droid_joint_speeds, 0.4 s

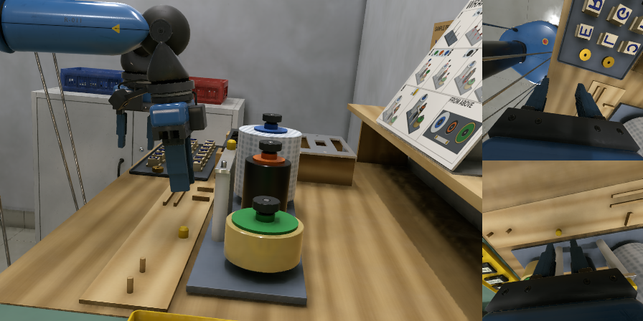R joints -6 -11 102 -1 -82 7, 404 -184 96, 17 0 -99, 1 100 0, 30. L joints -34 -24 111 0 -87 -51, 246 106 83, -1 1 -100, 99 10 -1, 52. Torso joints 843. Base. Camera 525 -860 303, -5 97 -24, 99 7 8

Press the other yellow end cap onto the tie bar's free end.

[0.07, 0.05, -0.31, 0.01, 0.25, -0.07, 0.68, 0.00, 0.00, 0.00, 0.00, 0.00, 0.00, 0.45, 0.000, 0.000, 0.000, 0.000]
